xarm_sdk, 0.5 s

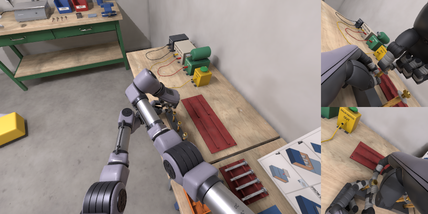R 657 -187 897, 1 0 -100, -8 -100 0, 4, tips 13 32 108, 22 57 110, 5 45 62, -12 42 56, -28 40 51. L 660 -184 870, -24 -96 -16, -97 25 0, 3, tips 15 -38 125, 21 -56 125, 5 -56 124, -12 -43 55, -28 -40 51. Base. Head -16 52. Camera 233 -21 1457, 60 -17 -78, -27 -96 0
right.set_servo_cartesian([657.0, -187.5, 897.3, 179.9, -0.3, -4.7])
right.set_gripper_position(37)
right.move_thumb(13.2, 31.8, 107.8)
right.move_index(21.8, 57.3, 109.6)
right.move_middle(5.0, 44.8, 62.4)
right.move_ring(-11.7, 42.3, 56.1)
right.move_little(-27.6, 39.7, 51.3)
left.set_servo_cartesian([660.1, -183.7, 869.7, -179.5, -80.8, -104.7])
left.set_gripper_position(28)
left.move_thumb(14.9, -37.9, 124.5)
left.move_index(21.2, -55.7, 125.0)
left.move_middle(5.0, -56.3, 124.5)
left.move_ring(-11.8, -43.0, 55.5)
left.move_little(-27.7, -40.0, 51.0)
base.move(0.0, 0.0, 0.0)
head.move(-15.6, 51.7)

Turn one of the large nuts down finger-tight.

right.set_servo_cartesian([656.8, -186.9, 897.0, 179.9, -0.2, -1.2])
right.set_gripper_position(110)
right.move_thumb(15.4, 27.2, 108.7)
right.move_index(23.2, 66.1, 109.8)
right.move_middle(5.0, 43.5, 72.5)
right.move_ring(-11.6, 40.4, 64.2)
right.move_little(-27.4, 37.8, 58.6)
left.set_servo_cartesian([659.2, -183.9, 869.2, -180.7, -80.9, -103.7])
left.set_gripper_position(0)
left.move_thumb(21.9, -70.9, 108.5)
left.move_index(20.3, -38.9, 117.4)
left.move_middle(5.0, -37.1, 113.3)
left.move_ring(-11.6, -42.5, 55.8)
left.move_little(-27.5, -40.1, 51.0)
base.move(0.2, 0.1, 0.0)
